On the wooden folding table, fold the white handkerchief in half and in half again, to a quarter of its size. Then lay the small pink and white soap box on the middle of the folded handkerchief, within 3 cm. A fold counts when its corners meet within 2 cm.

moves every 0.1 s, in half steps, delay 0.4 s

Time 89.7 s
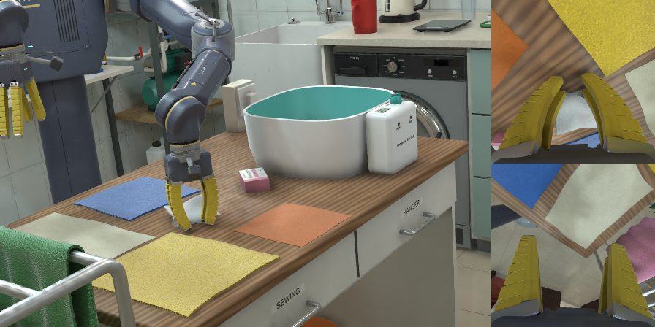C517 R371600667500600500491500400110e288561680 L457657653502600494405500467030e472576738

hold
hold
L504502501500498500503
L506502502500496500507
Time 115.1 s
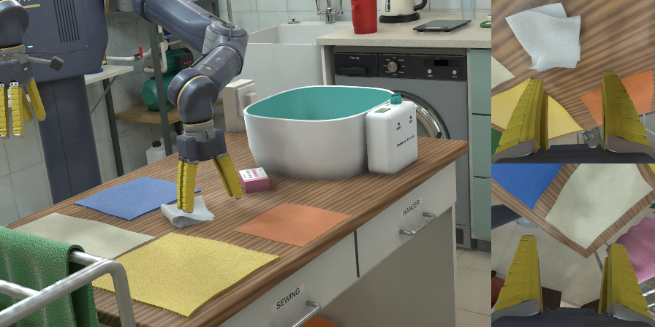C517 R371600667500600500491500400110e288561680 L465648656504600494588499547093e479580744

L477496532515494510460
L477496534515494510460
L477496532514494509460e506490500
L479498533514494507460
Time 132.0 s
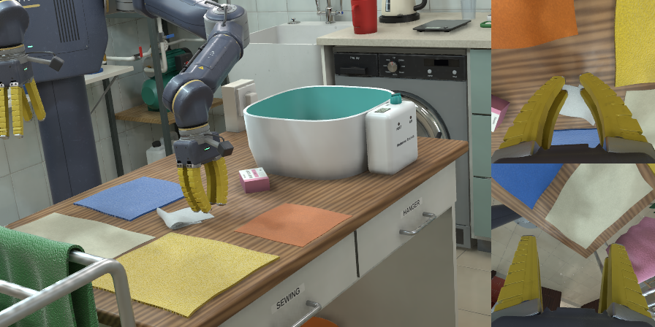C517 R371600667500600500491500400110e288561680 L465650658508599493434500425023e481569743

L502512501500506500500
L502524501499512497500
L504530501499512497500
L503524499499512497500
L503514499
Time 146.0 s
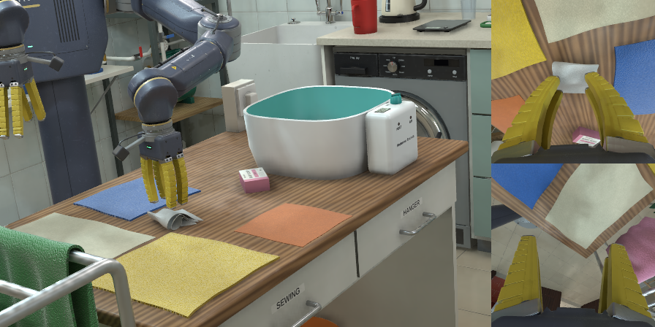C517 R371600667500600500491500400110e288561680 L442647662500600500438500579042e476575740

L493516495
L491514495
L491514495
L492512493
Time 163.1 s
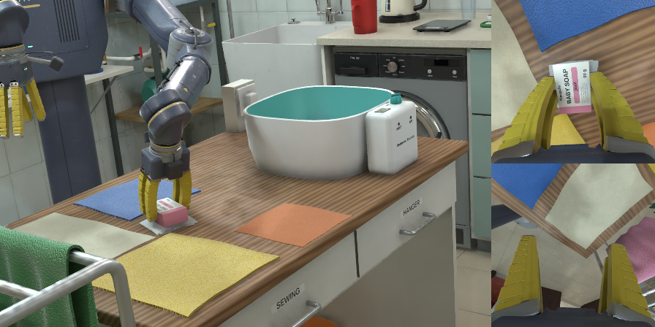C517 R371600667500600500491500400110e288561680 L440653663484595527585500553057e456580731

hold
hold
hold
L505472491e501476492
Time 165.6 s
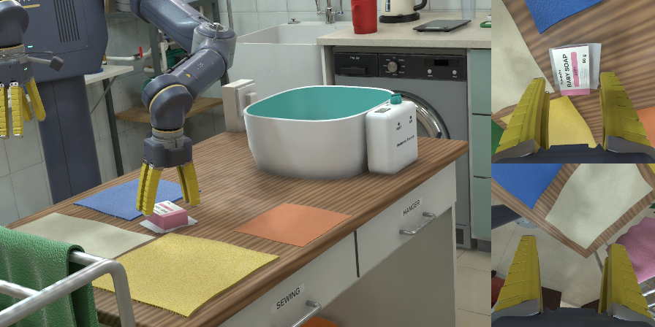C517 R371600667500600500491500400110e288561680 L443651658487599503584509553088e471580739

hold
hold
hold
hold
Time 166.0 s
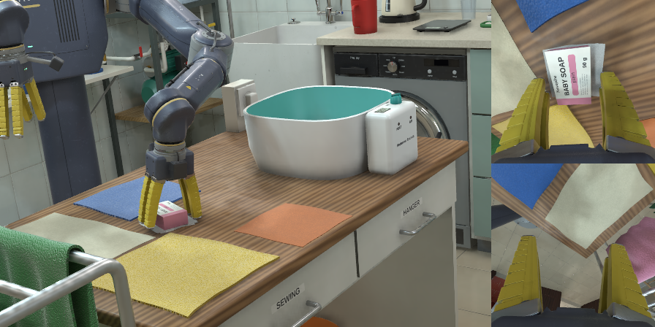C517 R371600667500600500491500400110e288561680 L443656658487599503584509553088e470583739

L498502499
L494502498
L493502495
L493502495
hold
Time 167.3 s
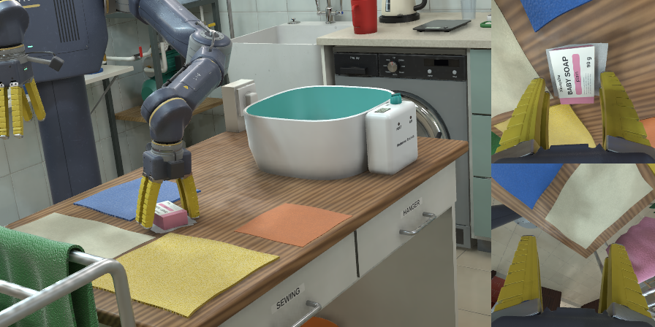C517 R371600667500600500491500400110e288561680 L442654657488599503584509553088e469582739

hold
L499498502
L501478503
L502458507
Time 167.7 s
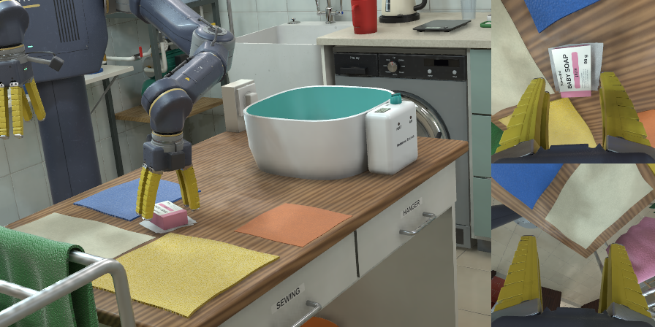C517 R371600667500600500491500400110e288561680 L442650658488599502584509553088e471580739

L505458527500498496500
L511472551499496491500
L515484568498496489500e566482542
L516490572498494489500
L513494567500494489500
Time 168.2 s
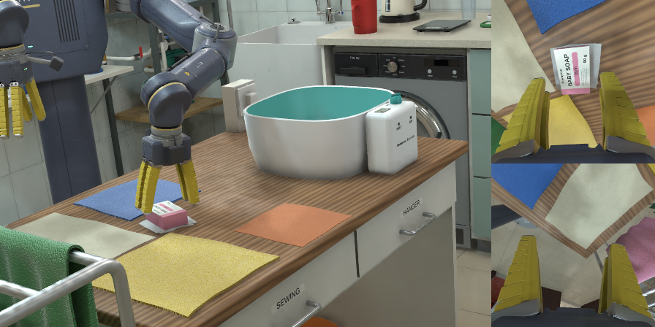C517 R371600667500600500491500400110e288561680 L442645659488599502584509553088e476577741

L511496555501496492500
L505498532502498494500
L502500511
hold
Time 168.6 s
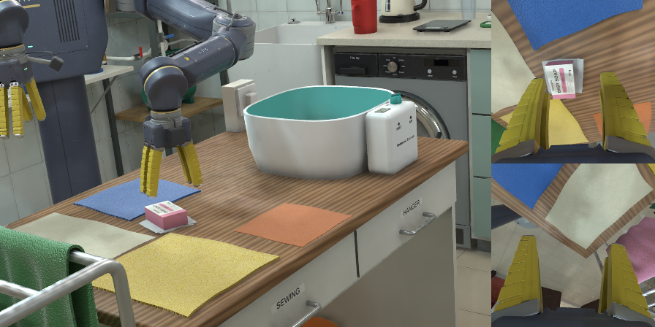C517 R371600667500600500491500400110e288561680 L445641673497600500583503556088e488574750

hold
L495504474500502504500
L489506449501504509500
L486508435502504511500
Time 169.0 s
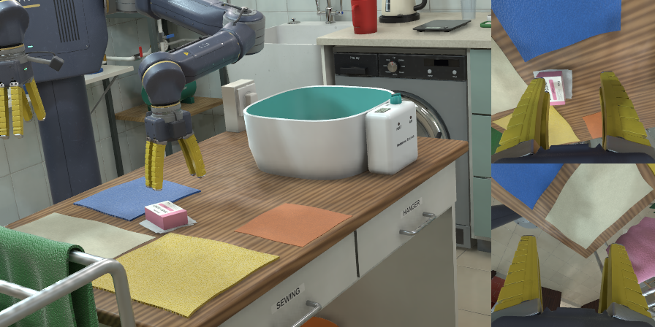C517 R371600667500600500491500400110e288561680 L446641679500600500582500557088e491573752

L487508433502504511500
L486510435500504511500
L488514442498504510500
L491520460
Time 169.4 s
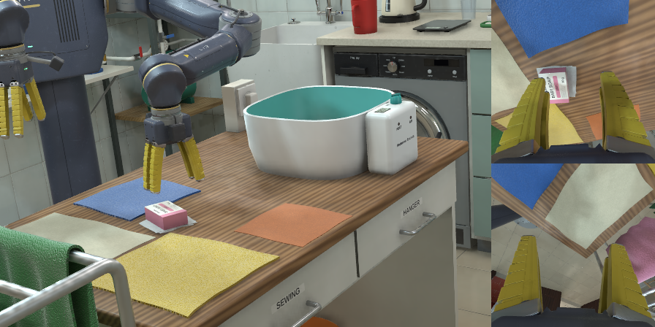C517 R371600667500600500491500400110e288561680 L445642672496600501583503556088e484575747

L496530482499502502500
L500534496
L503536499
L501534498
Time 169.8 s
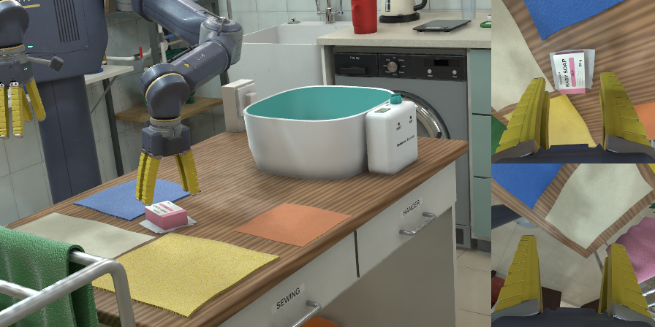C517 R371600667500600500491500400110e288561680 L442644659488599503584509554088e473577739

L497534501
L500526500
L502516501
hold
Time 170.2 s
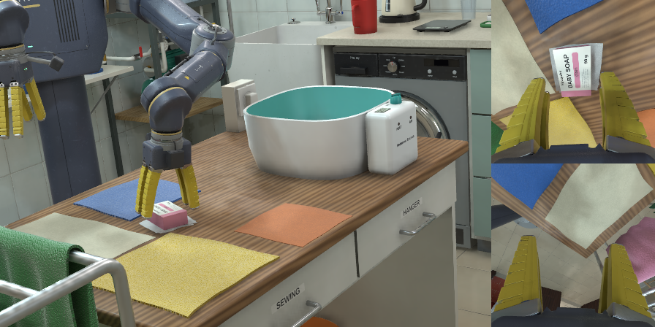C517 R371600667500600500491500400110e288561680 L442652658488599503584509553088e470581739

hold
L501502498
L504502495
L505502493
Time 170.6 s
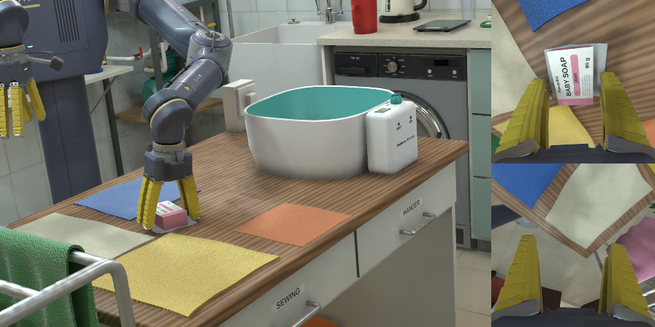C517 R371600667500600500491500400110e288561680 L442656658488599503584509553088e469583739

L505502493
L504502495
L504502495
hold
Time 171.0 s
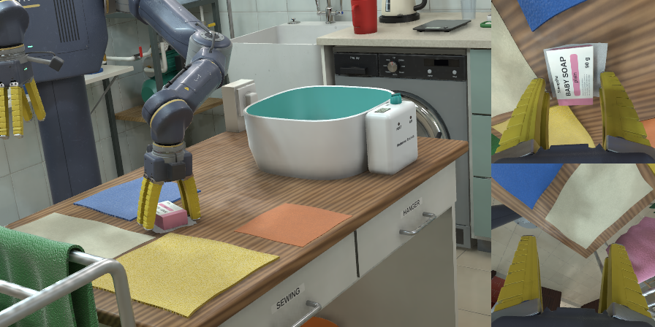C517 R371600667500600500491500400110e288561680 L442656657488599503584509553088e468583738

L501502498499500502500
hold
hold
L500496500
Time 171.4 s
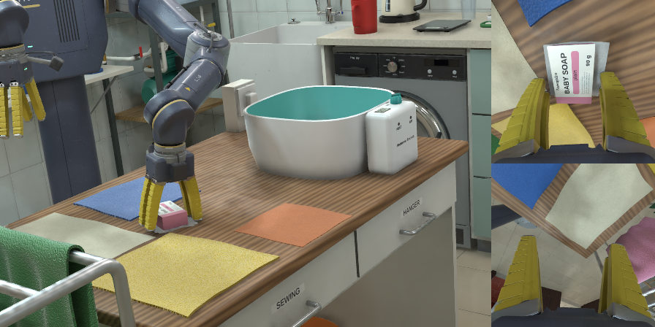C517 R371600667500600500491500400110e288561680 L443656656488599503584509553088e467583738

L500488500
L500474500
L498464499
L499452497
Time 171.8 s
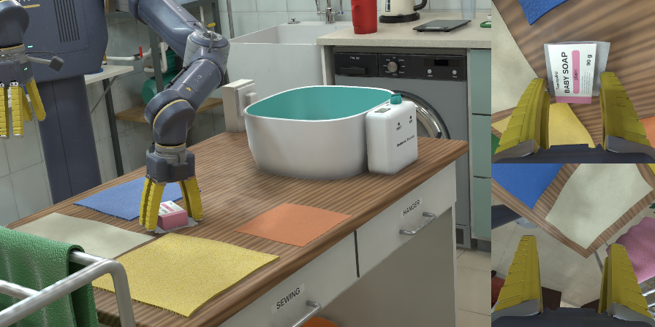C517 R371600667500600500491500400110e288561680 L443656656488599503584509553088e467583738

L500444500
L502446507e525464503
L504454517501500498500
L508468537500498494500
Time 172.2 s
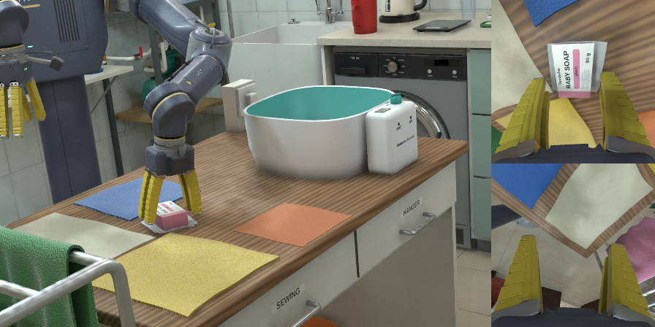C517 R371600667500600500491500400110e288561680 L443650656487599502584510553088e470579738

L511480555500496489500
L512490566498494489500
L512492566498496489500
L510494559499496491500
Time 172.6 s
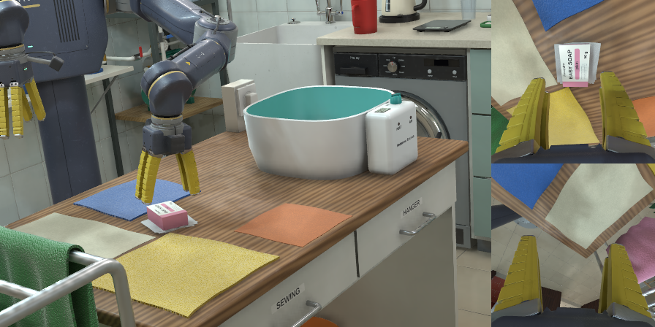C517 R371600667500600500491500400110e288561680 L444639658489599502584508553088e477573740

L510496547501496492500
L507498528
hold
hold
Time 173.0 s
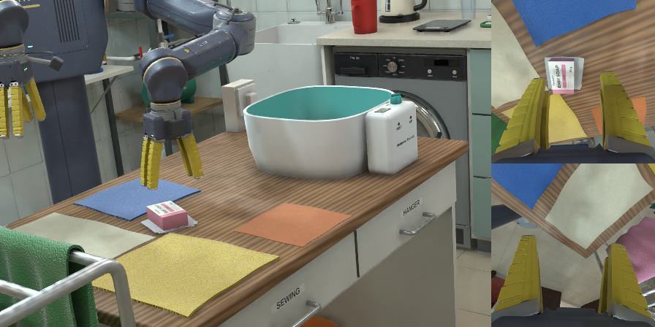C517 R371600667500600500491500400110e288561680 L446637672497600499583502556088e489571749

hold
hold
L500478513500500500506
L500454528500500500516
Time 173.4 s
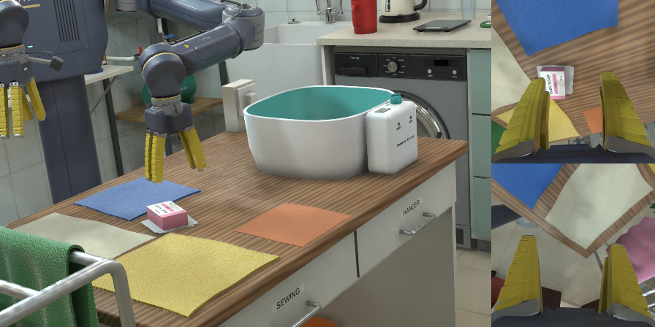C517 R371600667500600500491500400110e288561680 L447636677500600500582500557088e491570751

L502436539
L501430543500500500519
L500436539
L501452532
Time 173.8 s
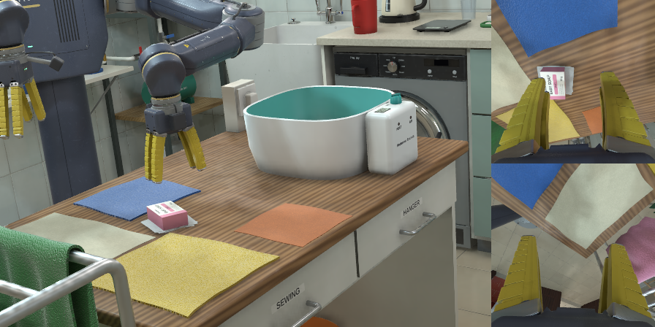C517 R371600667500600500491500400110e288561680 L447633679500600500582500557088e493567753

L500474517
hold
hold
hold
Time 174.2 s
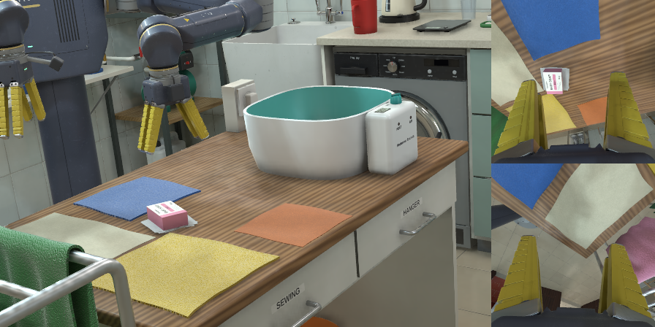C517 R371600667500600500491500400110e288561680 L447620687500600499582500557110e499558757

hold
hold
hold
hold
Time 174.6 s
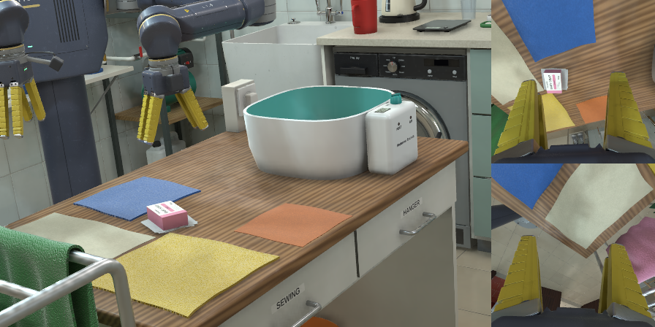C517 R371600667500600500491500400110e288561680 L447618688500600499582500557110e499557757

hold
hold
hold
hold
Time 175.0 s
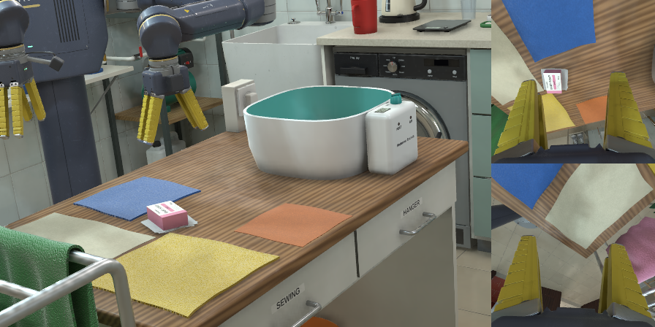C517 R371600667500600500491500400110e288561680 L447618688500600500582500557110e499557757

hold
hold
hold
hold
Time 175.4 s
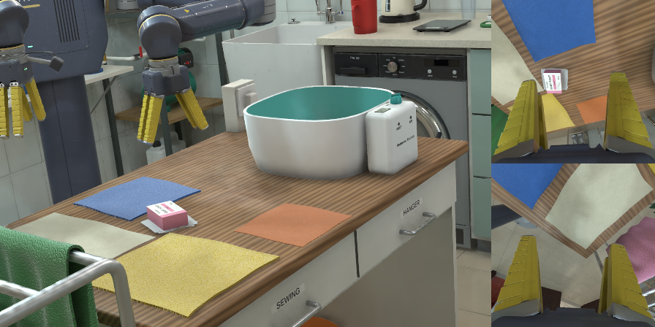C517 R371600667500600500491500400110e288561680 L447618688500600500582500557110e499557757

done
